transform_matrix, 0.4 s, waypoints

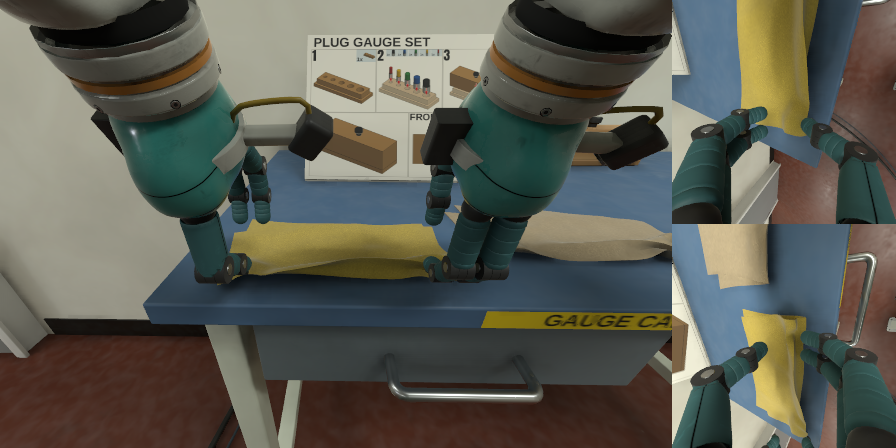R 416 -101 910, 48 -1 -88, -88 1 -48, 36, tips 0 -27 146, 12 26 146, -12 26 147. L 414 87 913, 49 1 -87, -87 0 -49, 36, tips 0 28 146, 12 -26 147, -12 -26 147. Base. Head 0 29. Camera 198 0 1042, 88 0 -48, 0 -100 0
right matrix: -0.011 -0.877 0.481 0.416 -1.000 0.009 -0.007 -0.101 0.002 -0.481 -0.877 0.910; gripper: 0.036; thumb: 0.000 -0.027 0.146; index: 0.012 0.026 0.146; middle: -0.012 0.026 0.147
left matrix: 0.007 -0.869 0.495 0.414 -1.000 0.000 0.015 0.087 -0.013 -0.495 -0.869 0.913; gripper: 0.036; thumb: 0.000 0.028 0.146; index: 0.012 -0.026 0.147; middle: -0.012 -0.026 0.147
base: 0.000 0.000 0.000
head: 0.001 0.499

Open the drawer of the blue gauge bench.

right matrix: -0.009 -0.899 0.437 0.416 -1.000 0.008 -0.005 -0.101 0.001 -0.437 -0.899 0.924; middle: -0.012 0.027 0.147
left matrix: 0.006 -0.896 0.444 0.415 -1.000 0.000 0.014 0.086 -0.013 -0.444 -0.896 0.927; index: 0.012 -0.027 0.147
base: 0.000 0.001 0.000
head: 0.002 0.498
